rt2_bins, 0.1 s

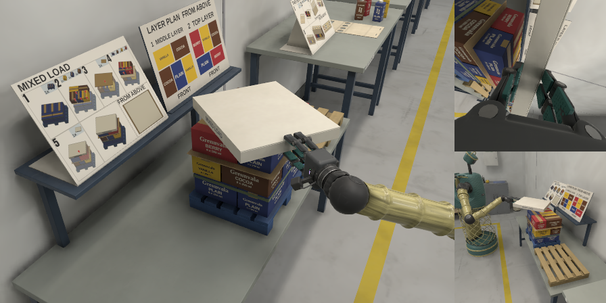R 834 -127 433, 100 -4 -3, 3 -1 100, 37. Base. Camera 86 427 1040, 75 -35 -56, -43 -90 0

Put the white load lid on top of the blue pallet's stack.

0 144 131 128 129 130 113 204 128 128 128
